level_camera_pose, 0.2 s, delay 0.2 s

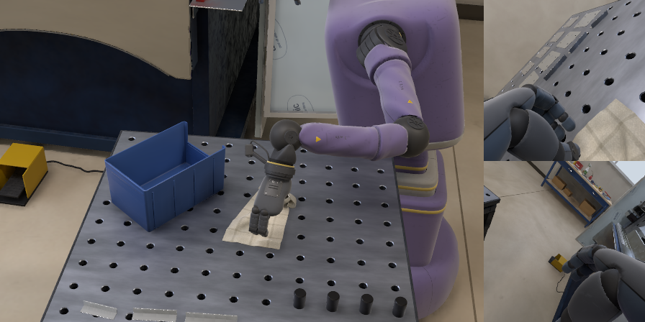R 124 766 1779, 0 100 0, -98 0 18, 83, tips 17 -11 104, 26 92 107, 7 92 107. L 63 968 1047, -1 100 2, 29 -2 96, 13, tips 17 -26 106, 26 -54 106, 7 -54 106. Camera 1815, 1 60 80, 100 -2 0
R531692695500600500402500518083t500500500i500500500m500500500 L516742512499600502529498596013t500500500i500500500m500500500

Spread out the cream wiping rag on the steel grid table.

L515751511499600501529499596013t500501500
